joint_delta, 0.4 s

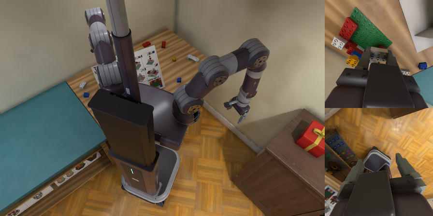R joints 47 33 31 105 1 11 -5, 286 -430 134, 0 0 -100, -67 -74 0, 94. L joints 40 60 13 83 -1 24 -124, 395 474 81, 0 0 -100, -100 -10 0, 46. Torso joints 784. Base. Camera -452 -278 1148, 51 21 -83, 38 -93 0

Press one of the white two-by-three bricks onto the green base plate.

R500500500500501500498500 L397543489445510521314490
